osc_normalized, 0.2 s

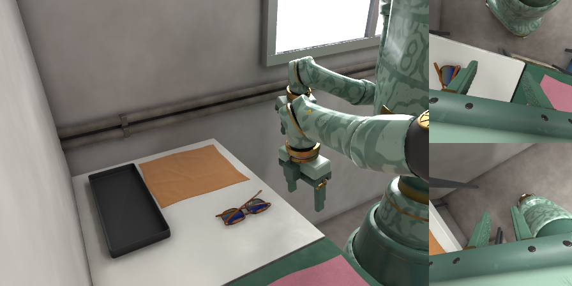R 310 -245 84, 5 -25 -97, -98 -21 0, 34. L 351 95 80, -15 -8 -99, -50 87 0, 75. Base. Camera 551 683 548, 1 -88 -48, -100 2 -4

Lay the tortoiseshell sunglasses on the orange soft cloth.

[0.000, 0.000, 0.000, 0.000, 0.000, 0.000, 0.38, 0.000, 0.000, 0.000, 0.000, 0.000, 0.000, -0.36, 0.178, -0.128, 0.056]
